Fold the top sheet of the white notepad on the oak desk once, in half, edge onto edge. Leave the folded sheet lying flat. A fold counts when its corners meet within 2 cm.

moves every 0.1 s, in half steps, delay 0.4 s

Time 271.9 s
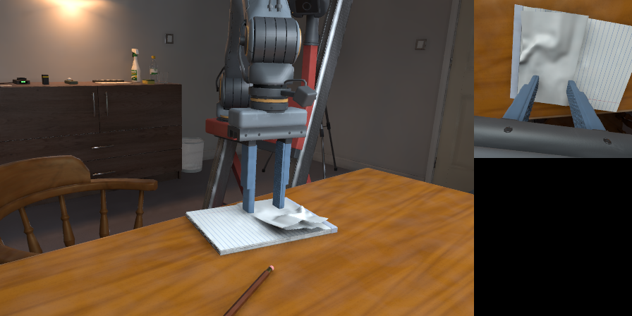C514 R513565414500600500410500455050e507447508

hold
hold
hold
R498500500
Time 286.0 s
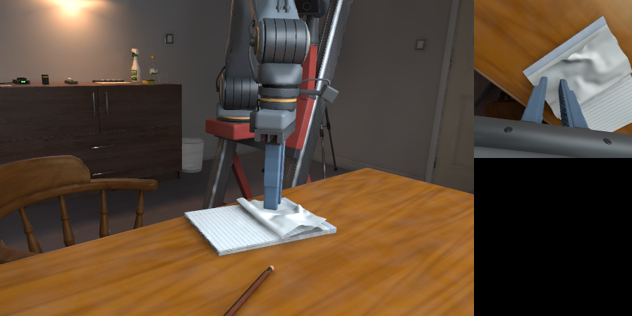C514 R517565418500600501471501404021e509445511

R486426477500544500540
R481424468500558500540
R477428462500568500540
R475436462500566500539
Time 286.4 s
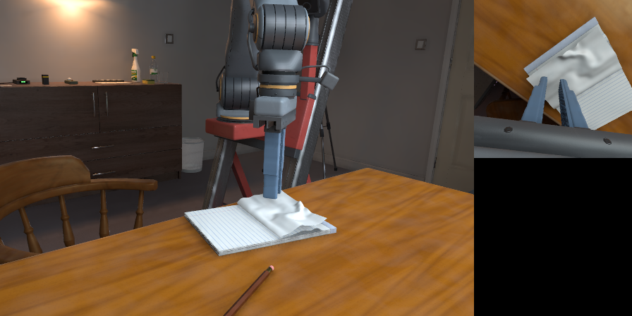C514 R517556417500600500466500406031e508443514

R479446464500558500527
R482460472500544500500
R487474483500528500500
R495488492500514500500
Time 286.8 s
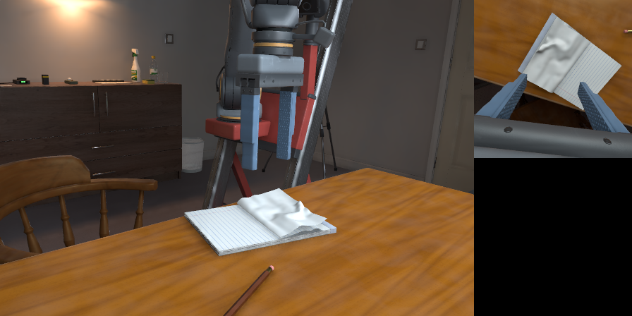C514 R512540409500600500428500431110e506444512

R498496498
hold
hold
R506508504500522500460
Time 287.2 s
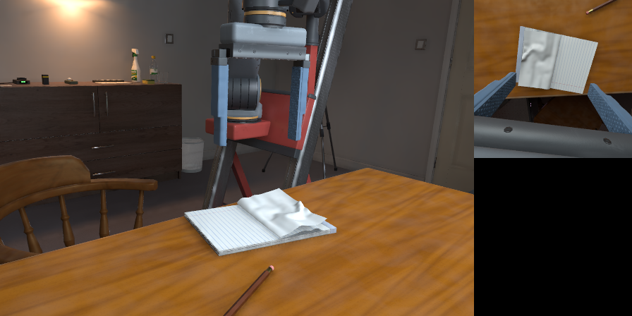C514 R509532404500600500411500455128e505447509

R511518513500548498460
R518530524500568498460
R524538530500584500500
R529548537500596500460
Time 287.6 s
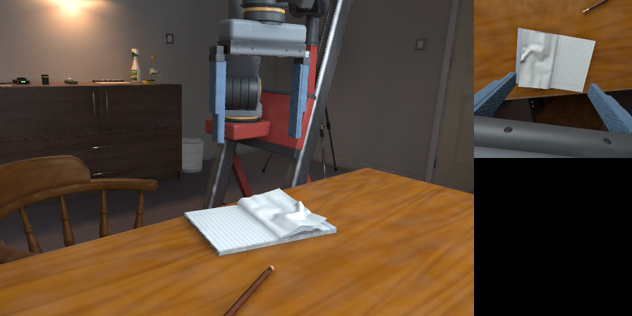C514 R509532404500600500410500456128e505447509

R533554541500600498460
R533554541500600498460
R531552539500596500460
R526546530500580500475
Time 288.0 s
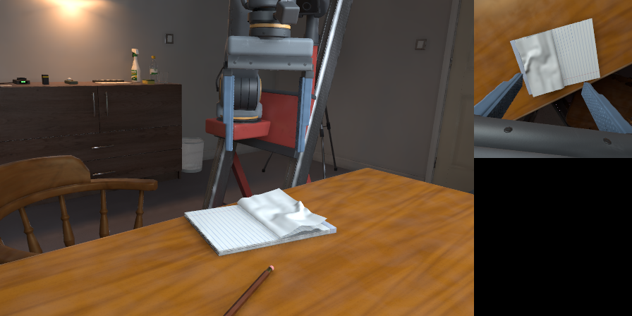C514 R513539410500600500401500513088e507443513

R518534522500558498500
R509524513500536498500
R505514508500516500500
R502506502500506500500
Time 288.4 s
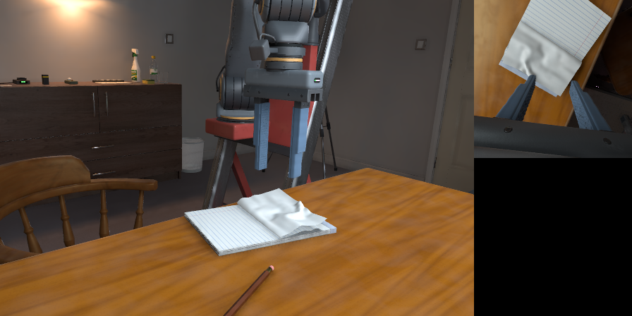C514 R520551418499600500435500576046e510441516

hold
hold
hold
R500510500
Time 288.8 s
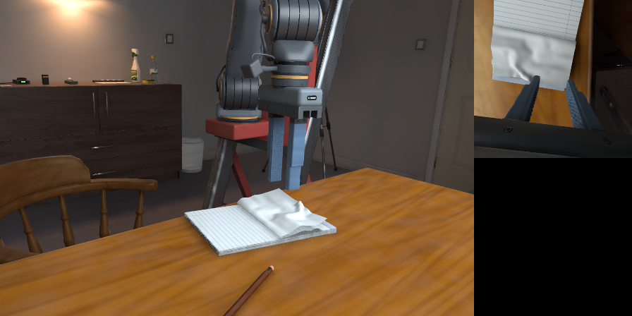C514 R522556421500600500455500589047e511441516

R498520500
R498526500
R500524500
R500524500
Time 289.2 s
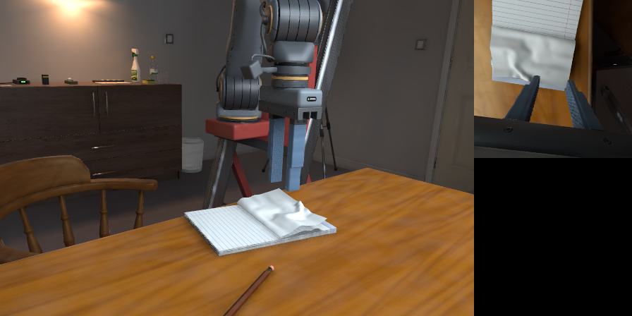C514 R522556421500600500455500590047e511441516

R500520500
R500516500
R502512500
R500510500
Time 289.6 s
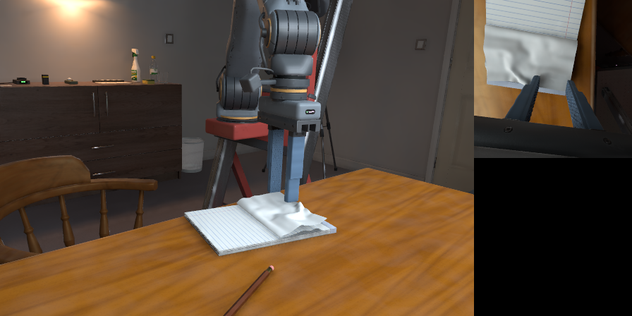C514 R522562421500600500455500589047e511442514

R500508500
hold
hold
R500514498500500500494
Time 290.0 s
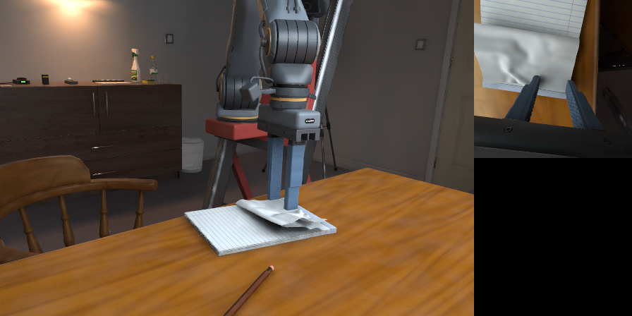C514 R522565421500600500455500589047e511443513

R502518496500500500490
R502518494
R502518494500500500490
R503518492500500500490
R502518494
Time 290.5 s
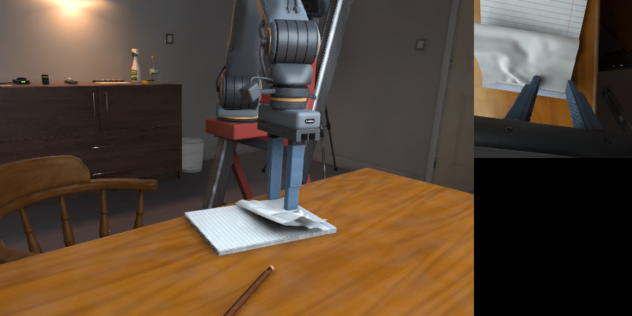C514 R522565421500600500455500589047e511444513

R502518496
R502518496
hold
hold
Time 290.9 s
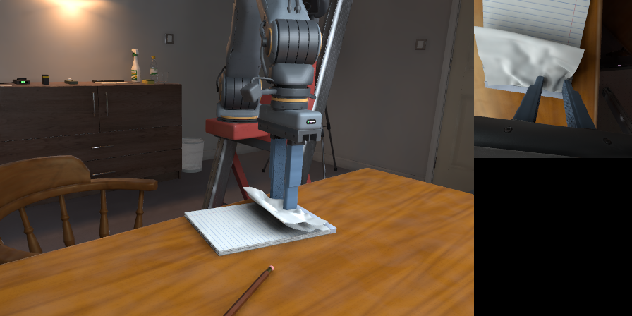C514 R523565420500600501455499589033e511445512

R502516498
R502506498
R502494498
R502494498498500498500
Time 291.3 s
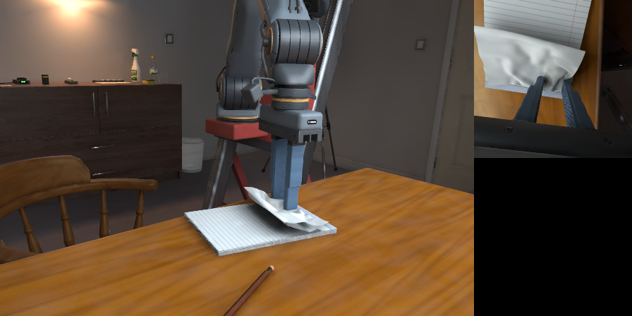C514 R523565419500600501455499589032e511445512

R500496500
hold
R500500500
hold
R500492500
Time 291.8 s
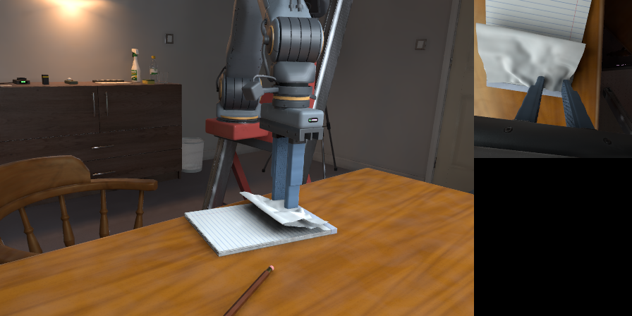C514 R523564419500600500455500589031e511444512

R500474500
R496454496500486502540
R491438489500458502540
R481428482500428500540
R470424471500404500540
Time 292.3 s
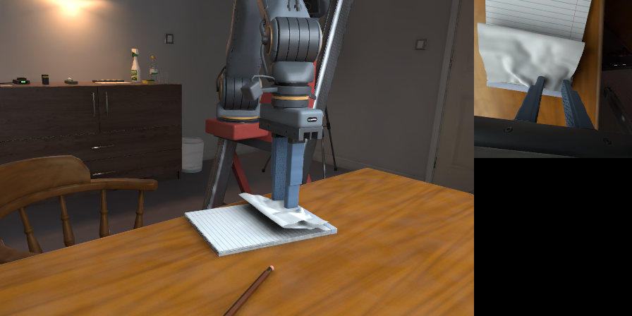C514 R523563419501600500455500589031e511443513

R463426463500390502540
R461432461500386502540
R463442461500392502540
R467458465500404500538
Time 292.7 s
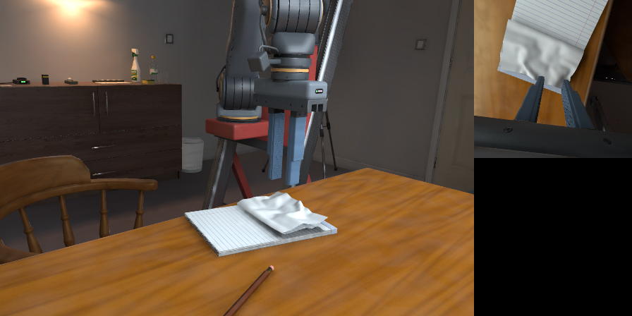C514 R520548416500600500424501565039e509442515

R474472474500422500500
R483484485500450502500
R493492493500474502500
R498498498
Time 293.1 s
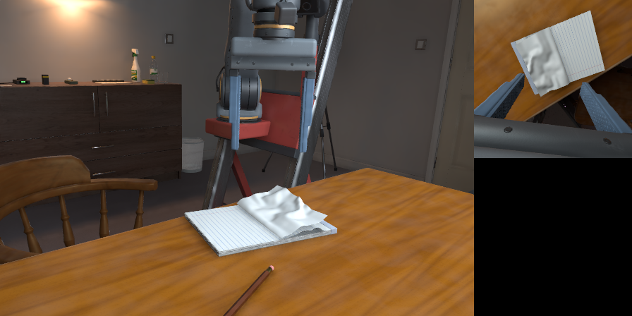C514 R513536408500600500400500497110e507444512

hold
hold
hold
R506506502495502508460
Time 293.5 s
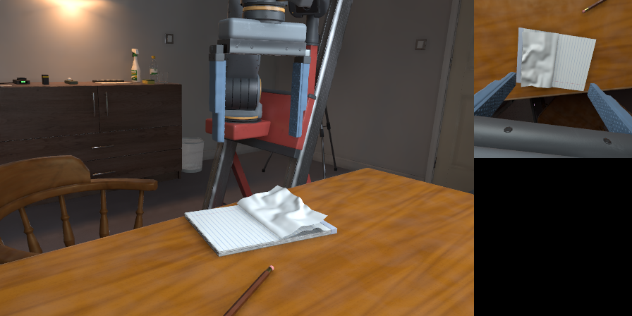C514 R509531404500600500411500455128e505447509

R511510507492502519460
R521514516487504537460
R528520522480508551500
R538524527475508560460
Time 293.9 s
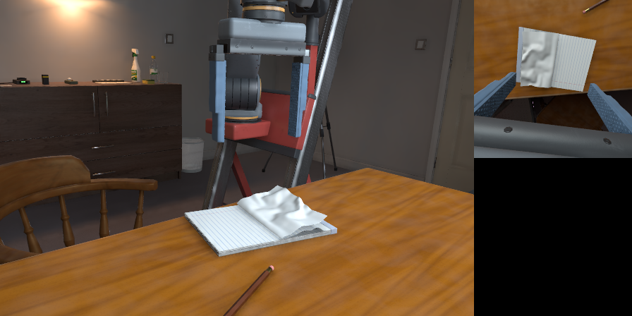C514 R509531404499600500410499456128e505447509

R542528530475508564460
R546532530475508564460
R544538530475508562460
R538544525477508558471
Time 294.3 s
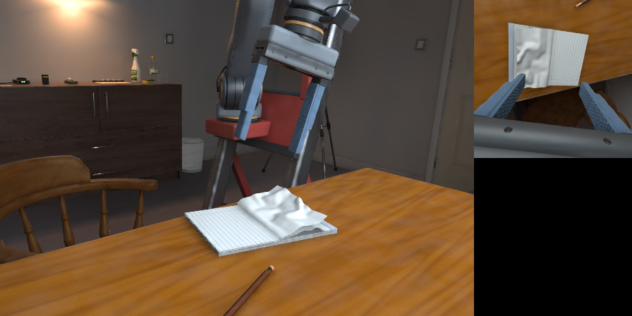C514 R515536409463592487416461463088e518441517

R534546521480506552500
R525544516483506541500
R515536513488504527500
R507526509495502516500
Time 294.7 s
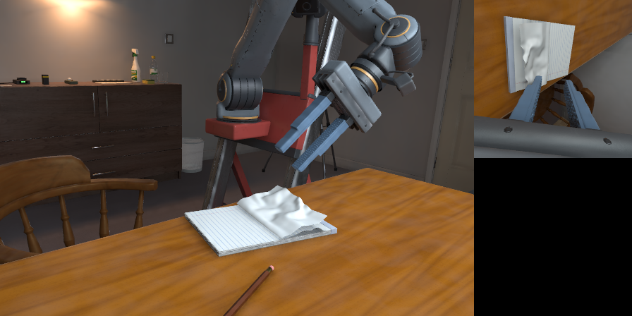C514 R523543415429566476438425477031e531445517

R504518504497502508500
hold
R500502500
hold
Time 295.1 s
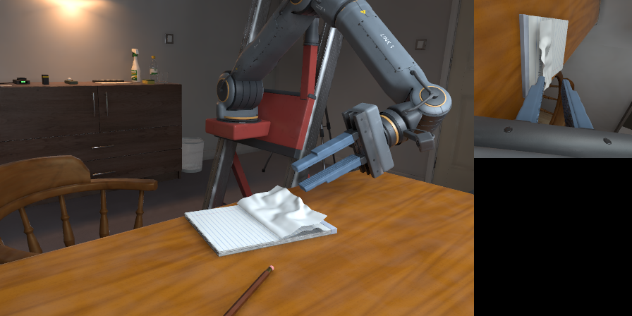C514 R529552418413540473462408488029e547460509

hold
R492508497
R482514495502498500500
R475516492
R471514490
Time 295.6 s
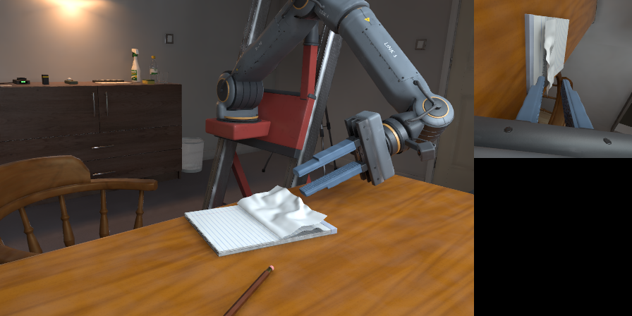C514 R529554418412539473463408489029e547461508

R471510490
R471506490
R473500490
R477496492
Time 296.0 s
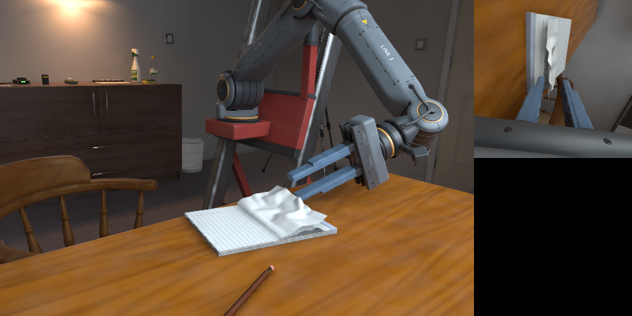C514 R525556417412539473463408488029e546462507

R481492492
R483494493
R486494495
R492494497
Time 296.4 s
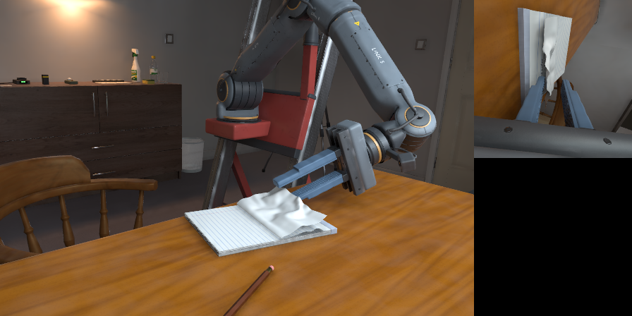C514 R519558415412539473463408488029e543462505

hold
hold
R500500500
hold
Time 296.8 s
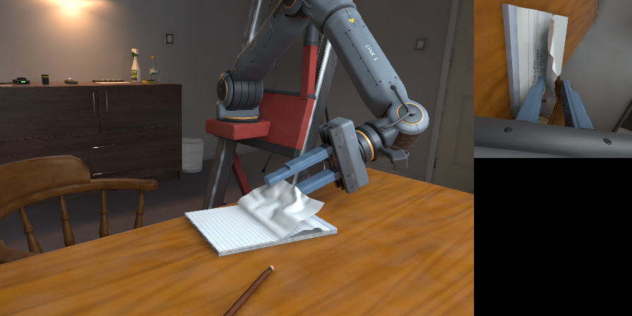C514 R515556413412539473463408488029e541461505

R498500500500500500497
R496500500498500498500
R492498497498502498500
R492500497
R494504498500500500490
R496504498500500500490
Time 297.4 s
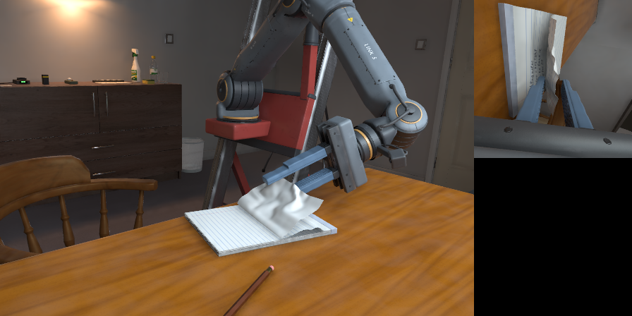C514 R514556413412539473462408488029e540460505

R498504498500500500492
R500502498500500500492
R498500500500500500495
R496498500
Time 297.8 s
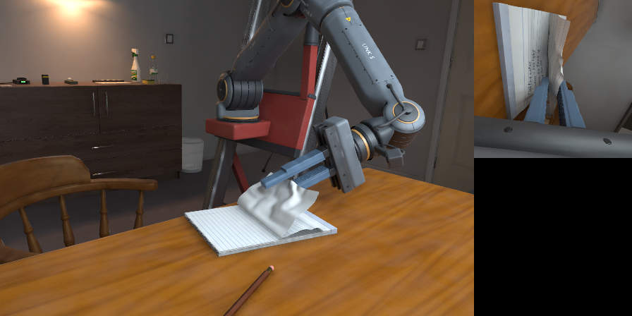C514 R513556413412540473462408489017e540461505

R494496498
R492494495
R492494495
hold
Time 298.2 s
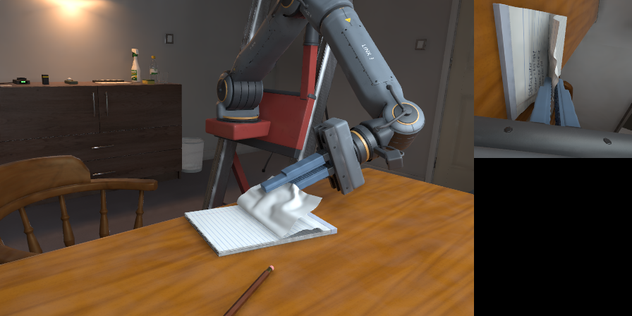C514 R513557412412540473462408489007e540461504

hold
hold
hold
hold
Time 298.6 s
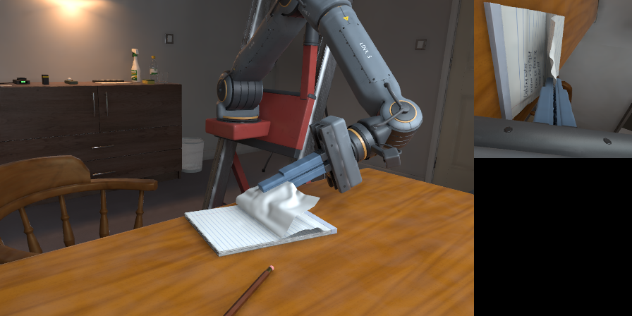C514 R511556411412540473462408489001e539461504

R500500500500500500522
hold
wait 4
R502500502500500502500
R506502504500498504500
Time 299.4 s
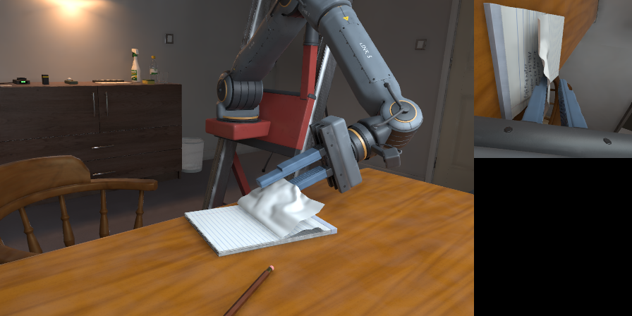C514 R512556411412540473462408489024e539461504

R515506507500498504500
R523508512498500506500
R531508513498500506500
R535508513500500506500
R535506515
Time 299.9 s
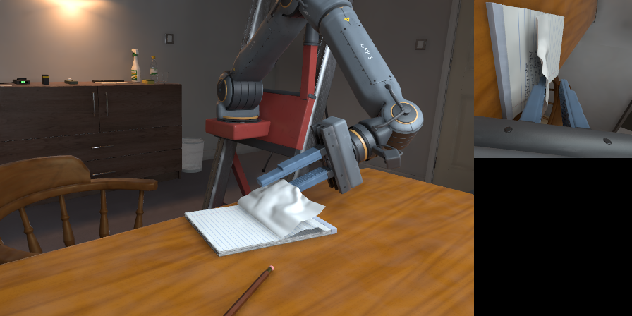C514 R512556412412538473463408489023e539461504

R537506515
R537502513
R535500513500500498500
R529494512500500496500
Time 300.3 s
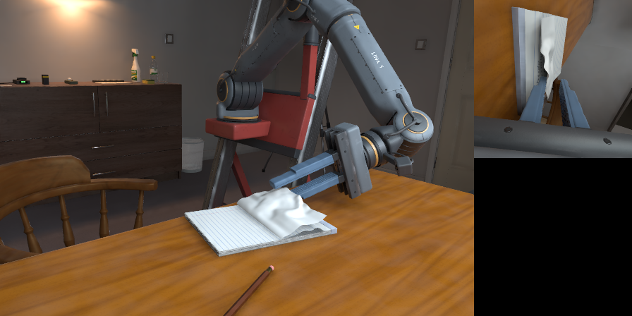C514 R520558415410534472468406489023e545464504

R521488510500500494500
R516486505
R510488503502500496500
R504492502502500496500
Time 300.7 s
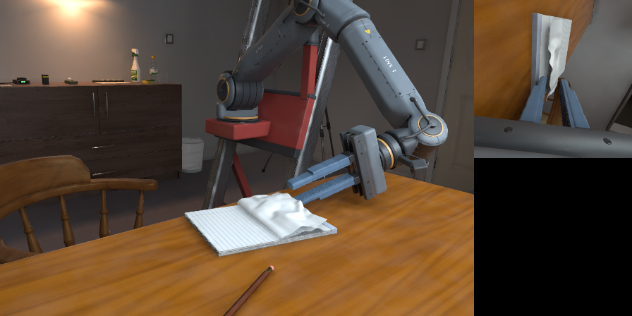C514 R527558417410534472467406489023e548465506

hold
hold
hold
R498486500500500498500
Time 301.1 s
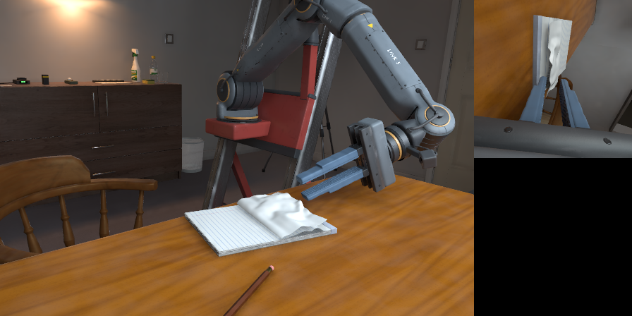C514 R530556419412538472464407488023e549463508

R496472498502500494500
R492460495505498484500
R487454489510498473526
R475450484517496459500
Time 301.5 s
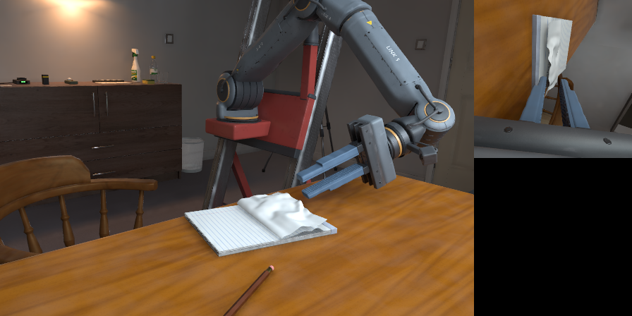C514 R530555419412539472463408488023e548462508

R466452477522494448540
R458454472523492438540
R452458468526492434540
R451462466526492434540
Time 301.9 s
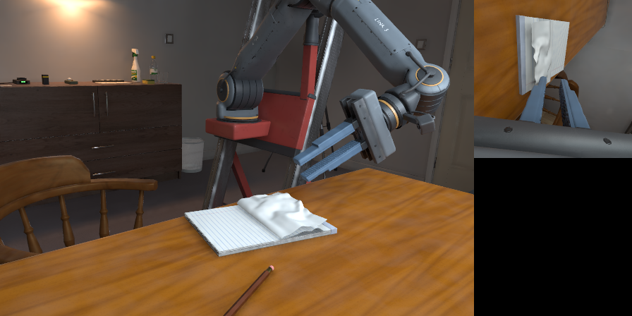C514 R528546417420553474450415482023e543454513

R453468466523492436540
R458474470521492444540
R468482475518494453540
R479490484513496467540
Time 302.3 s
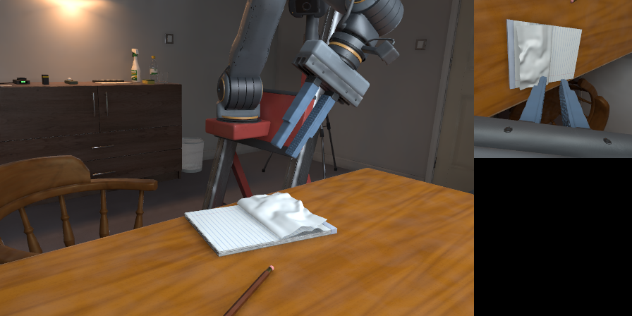C514 R518537411454588484419452466023e524442518

R487494491508496479540
R494498496505498488540
R496500498502500496540
R500500500500500500540
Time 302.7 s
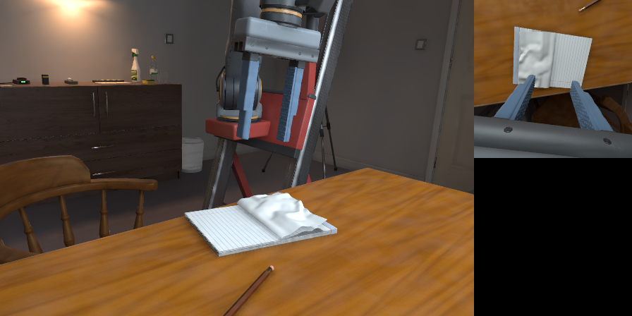C514 R510531405493600497410492458064e509444512

R502502502500500502540
hold
R500500500500500500500
hold
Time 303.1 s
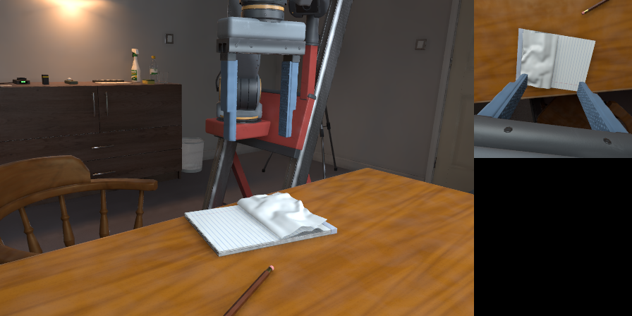C514 R509531404501600500410501456099e505447509

hold
hold
hold
hold
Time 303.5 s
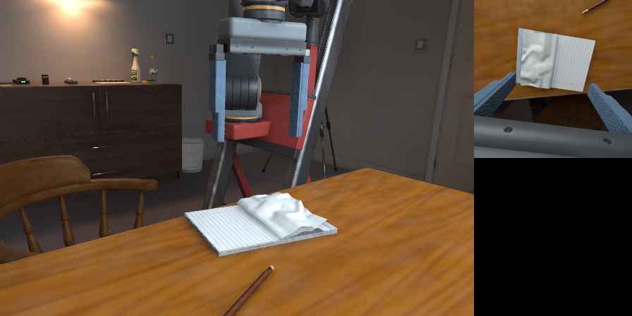C514 R509531404500600500410500456128e505447509

hold
hold
hold
hold
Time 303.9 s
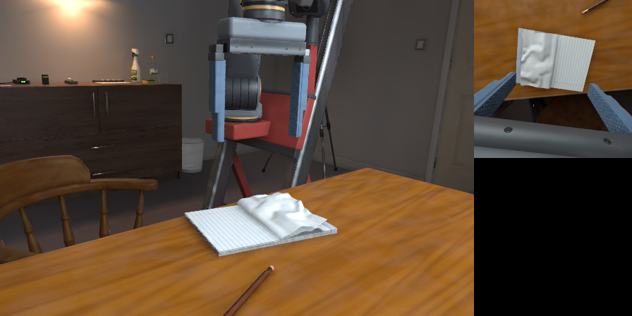C514 R509531404500600500410500456128e505447509

hold
hold
hold
hold
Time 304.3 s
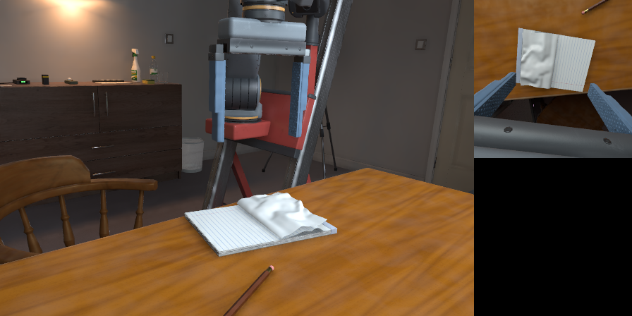C514 R509531404500600500410500456128e505447509

done
